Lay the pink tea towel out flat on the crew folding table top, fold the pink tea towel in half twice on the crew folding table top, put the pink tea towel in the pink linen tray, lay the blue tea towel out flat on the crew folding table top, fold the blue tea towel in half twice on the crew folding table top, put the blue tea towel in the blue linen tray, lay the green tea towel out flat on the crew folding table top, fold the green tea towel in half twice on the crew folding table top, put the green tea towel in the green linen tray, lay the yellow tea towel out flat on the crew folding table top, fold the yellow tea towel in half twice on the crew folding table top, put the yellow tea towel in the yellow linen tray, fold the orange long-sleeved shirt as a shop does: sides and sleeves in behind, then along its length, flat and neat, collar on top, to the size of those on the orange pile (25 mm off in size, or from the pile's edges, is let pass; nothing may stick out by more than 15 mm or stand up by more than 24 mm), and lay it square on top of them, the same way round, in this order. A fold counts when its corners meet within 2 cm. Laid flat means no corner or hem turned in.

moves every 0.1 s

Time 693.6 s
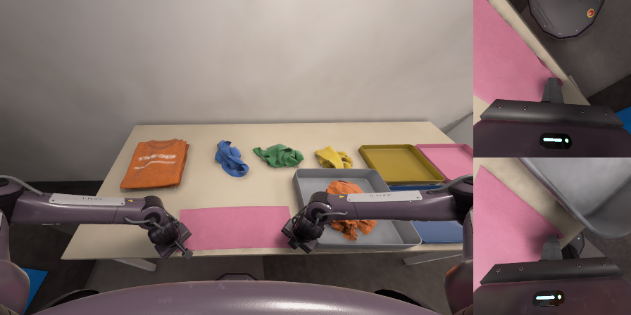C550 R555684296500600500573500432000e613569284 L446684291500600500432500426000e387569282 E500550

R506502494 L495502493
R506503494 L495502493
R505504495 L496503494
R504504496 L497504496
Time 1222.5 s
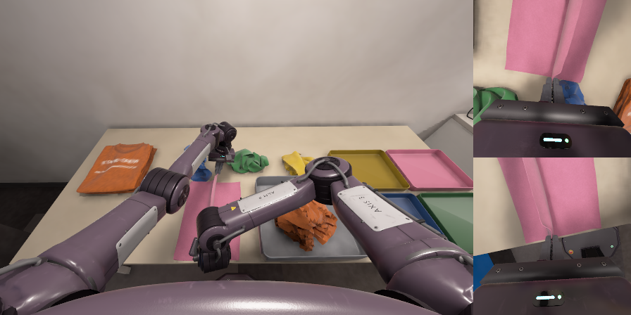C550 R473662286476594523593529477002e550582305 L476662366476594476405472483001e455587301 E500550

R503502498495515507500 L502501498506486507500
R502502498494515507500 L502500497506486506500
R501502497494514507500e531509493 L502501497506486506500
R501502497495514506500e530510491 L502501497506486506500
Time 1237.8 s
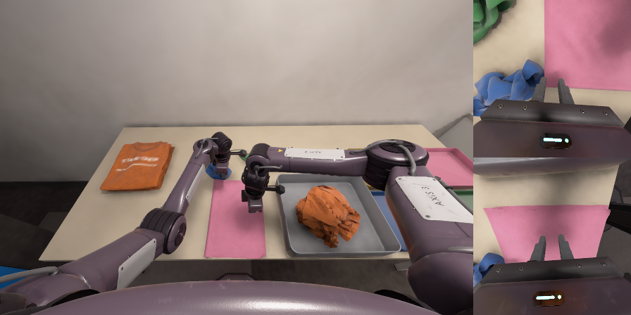C550 R515664326500600499501499400025e578569306 L483667366500600500498500400024e451608284 E500550

R506504530499517500503 L489502500500484500500
R505504530500517500500 L489502500501484500500
R505504530500517500503 L489502500501484500505
R506504530499517500500 L490501501500484500500
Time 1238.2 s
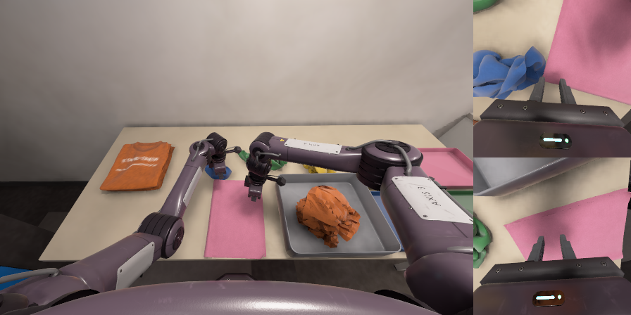C550 R518665338499600498479498402031e575570306 L479668367500600500519501402029e450610282 E500550

R507505529499517500503 L490502501500484500500
R507505530500517500500 L490502501500484500500
R506505529500517501503 L490502500500484499504
R506504529499517501500 L489502500500483500500
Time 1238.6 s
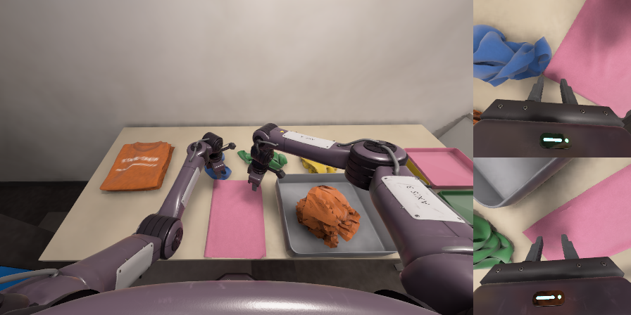C550 R521667353498600497451496413037e569571307 L475668368500600500546500411033e449610281 E500550

R507504530499516500500 L490503500500483500503
R506504529500515500500 L491502501500485500500
R505504526500515500500 L491502500500487500500
R504502518500511500500 L493501500500490500500
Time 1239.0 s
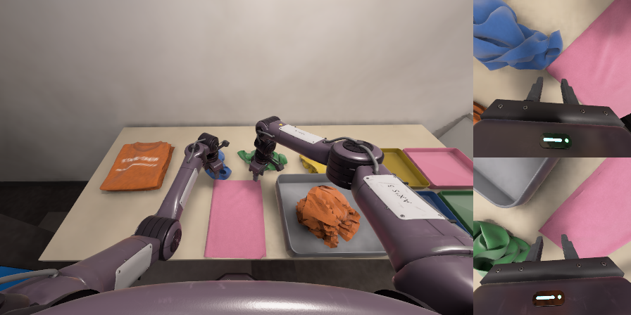C550 R525669365496600496432494427037e558572309 L471669368500600500565500424036e448611280 E500550

R502500510500506500506 L495501499500494500500
R501500505
hold
L500500499501500500500
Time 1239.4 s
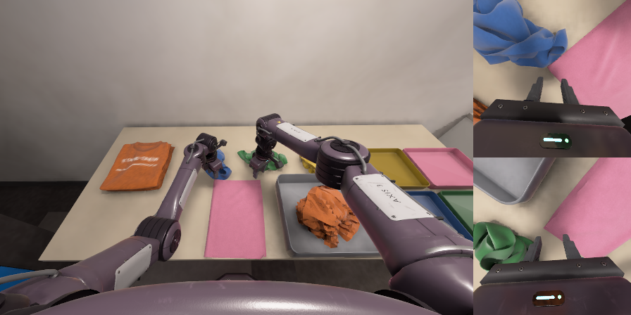C550 R525669368496600496428494431043e554572309 L470670368500600500569500428036e448611280 E500550

R499500499501500500497
hold
hold
hold
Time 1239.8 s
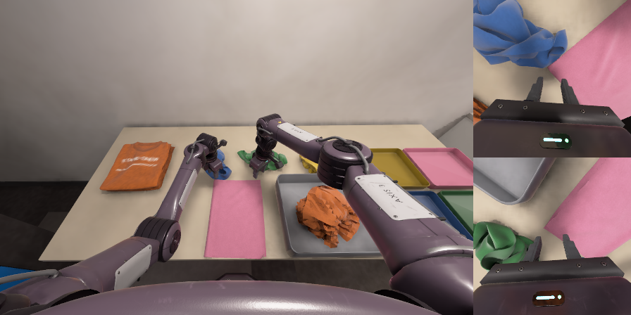C550 R525669368496600496428494431043e555572309 L470669368499600501569501428036e448611280 E500550

hold
hold
L498501499
hold
hold
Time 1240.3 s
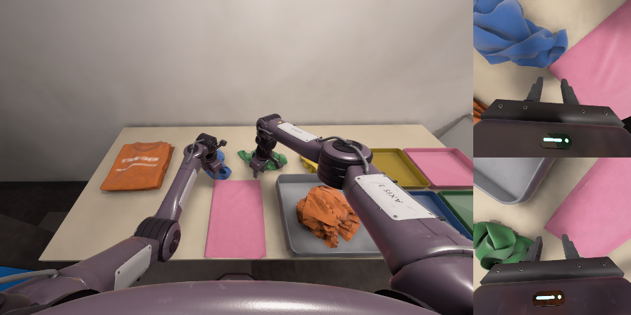C550 R525669368496600496428494431040e555572309 L470670368499600501569501428036e448611280 E500550

hold
R500502499 L500502499500498499500
R500504499 L500504499499495499500
R499507499 L499507498499490499500
R499510500500500499504 L499509497499485498504
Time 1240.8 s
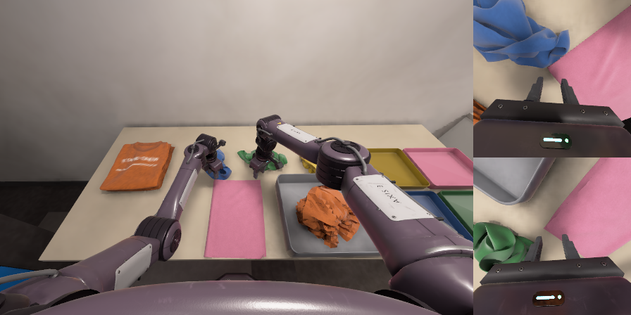C550 R525671369496600496428494431040e554573309 L470671368501600500575499434036e448611280 E500550

R500512500 L500511496499483498500
R500512499 L500511496499483498500
R500513500 L499513497499484498500
R501516499e482508496 L499515497499487499500
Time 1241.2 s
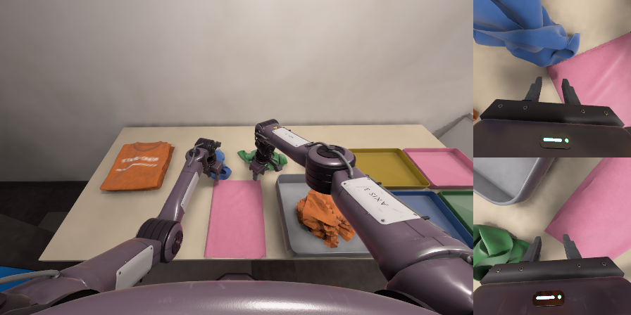C550 R526675369496600496428495431044e547576307 L470675367504600498588496452040e449611279 E500550

R500519499e476511493 L499517497500492499500
R500520501e483511493 L499518498500496499500
R499517501e493510495 L499518498
R500516498500500500503e500509496 L500515499500500500503
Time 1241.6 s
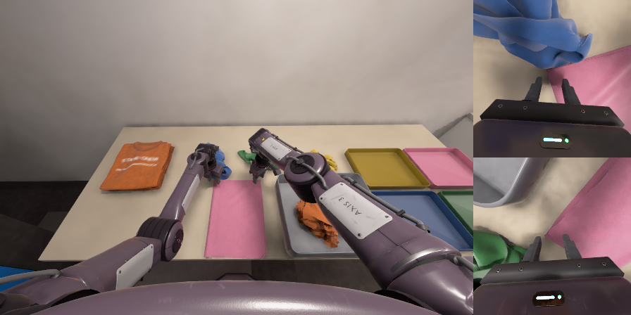C550 R526684369496600496428495431044e538580304 L470683367505600498593494463040e450611280 E500550

R500513499e502507497 L500512499
R499510499e503505498 L499508499
R498507498500500500495e505503500 L498506499
R499504498e506500501 L499504499501500500494
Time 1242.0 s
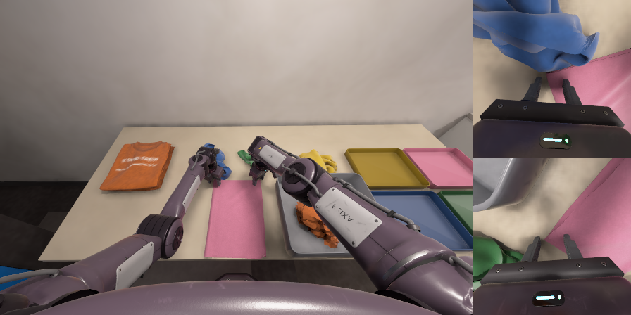C550 R526688369496600496428495431047e537582304 L470687367505600498592495462043e449610282 E500550

R499504498e506500501
R499504498500500500505 L499502499
L499502499500500500505
hold
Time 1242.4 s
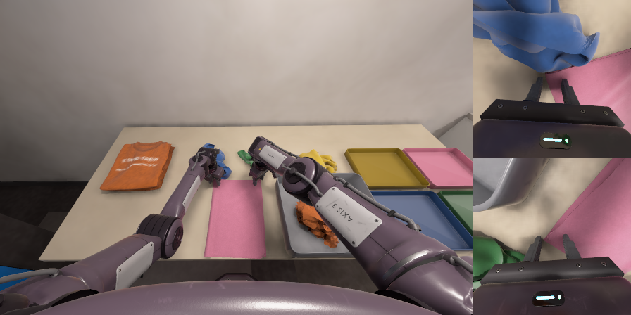C550 R526688370497600497428495431043e538582304 L470688367505600499593495462037e449610282 E500550

hold
hold
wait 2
R498504498499500500490 L499502499500500500495
hold
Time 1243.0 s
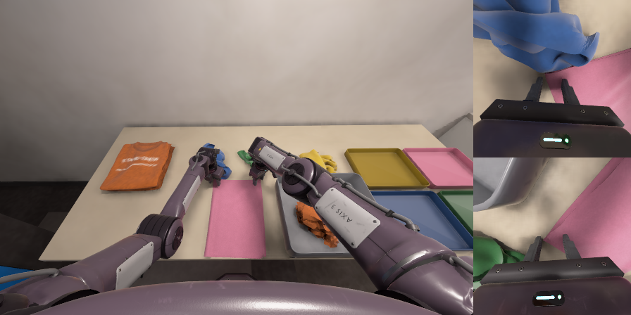C550 R526688370497600496428495431043e537582304 L470688367505600499593495462038e449610282 E500550

R498504497500500500504
L499502499499500500505
R499504498 L498502499
hold
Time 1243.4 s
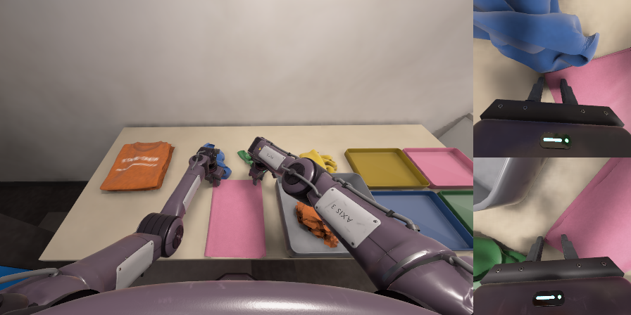C550 R526688370496600496428495431036e537582304 L470688367505600498592495462033e449609283 E500550

L498502499500500500497
L498502499500500500509
hold
hold
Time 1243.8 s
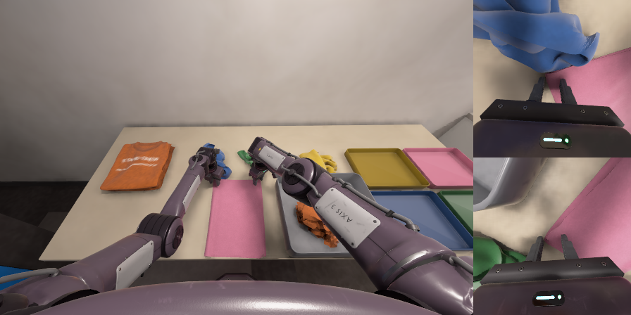C550 R526688370496600496428495431036e537582304 L470688367505600498592494462030e449610283 E500550

hold
hold
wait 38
R500504498500500500493 L499502499500500500495
R499504497e510497504 L500502499
